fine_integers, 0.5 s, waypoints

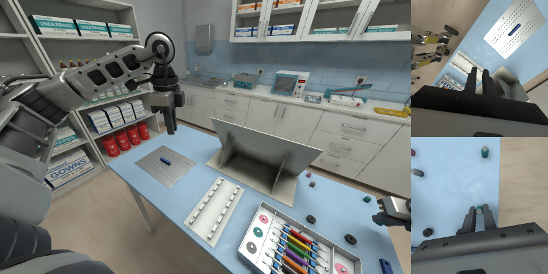R 577 -369 65, 30 2 -95, 7 -100 0, 17. L 401 301 321, 0 0 -100, 94 34 0, 14. Base. Camera 119 40 534, 74 38 -55, 46 -89 0
57677,-36915,6456,-30947,-1008,-4725,1705,40127,30134,32052,-18076,-25662,56,1362,0,0,0

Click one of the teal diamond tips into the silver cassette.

49396,-32406,8995,-29189,-7968,-4469,1031,40047,30088,32011,-18077,-25662,52,1362,-2,1,-5
